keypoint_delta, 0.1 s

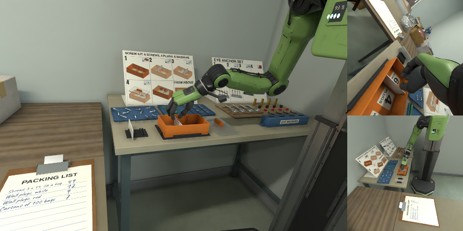R 42 287 709, -20 91 36, -93 -6 -35, 14, tips 15 31 124, 24 60 125, 7 61 125, -11 42 58. Base. Camera 1156, 4 37 93, 99 -11 0

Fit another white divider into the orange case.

R458485485500499502492497501t500499500i500502500m500502500r501498505 B500500500
